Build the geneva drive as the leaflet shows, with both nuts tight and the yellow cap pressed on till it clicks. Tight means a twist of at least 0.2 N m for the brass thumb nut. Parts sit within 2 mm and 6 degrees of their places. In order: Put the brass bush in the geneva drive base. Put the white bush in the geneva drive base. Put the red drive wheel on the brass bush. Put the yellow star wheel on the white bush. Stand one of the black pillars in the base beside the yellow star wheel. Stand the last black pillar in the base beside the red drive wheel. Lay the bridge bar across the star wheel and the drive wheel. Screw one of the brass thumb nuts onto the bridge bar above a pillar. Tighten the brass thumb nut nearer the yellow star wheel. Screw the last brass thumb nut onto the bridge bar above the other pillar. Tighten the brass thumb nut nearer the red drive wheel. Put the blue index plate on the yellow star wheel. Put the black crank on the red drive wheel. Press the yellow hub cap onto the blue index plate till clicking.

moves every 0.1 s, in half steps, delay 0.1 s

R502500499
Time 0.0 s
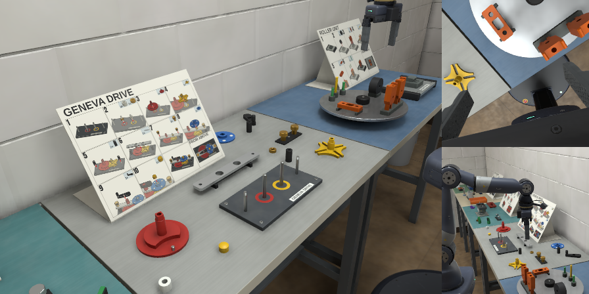C528 R624570541500600500590500543110e671493473

B500504503
B500515511
B500530521
B499543530
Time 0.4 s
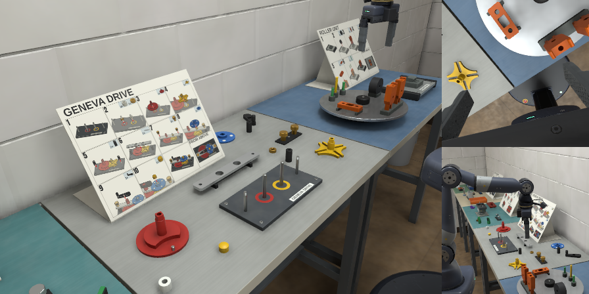C528 R616570536499600499589501546110e664493469

B498552538
B498557542
B498558543
B498555540
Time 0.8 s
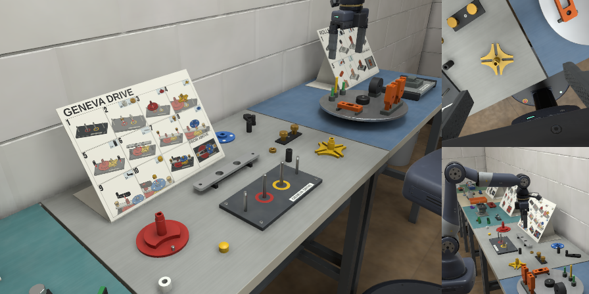C528 R583570514500600500582500557110e639493455

B499548535
B499538528
B500525518
B501512509
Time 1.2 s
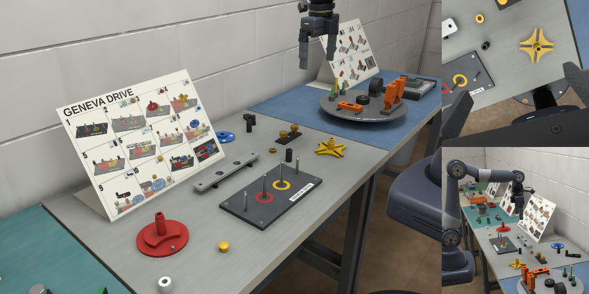C528 R562570497500600500577500563110e624493443

B505509506
B512519511
B521532518
B526540522
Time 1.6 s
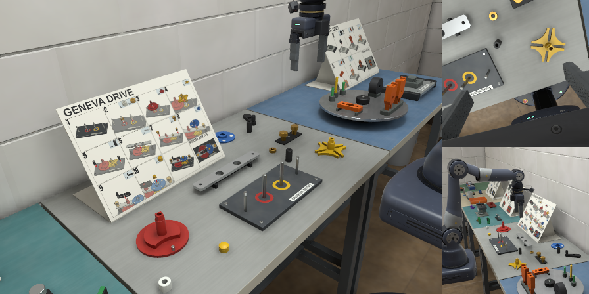C528 R550570493499600500575501566110e613493440

B528543524
B525539522
B520533518
B512520511
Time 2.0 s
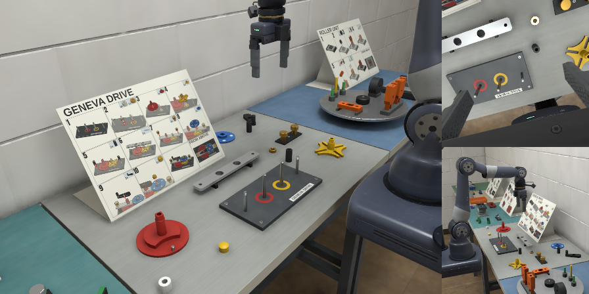C528 R526570485500600500571500571110e596493437

hold
hold
hold
hold
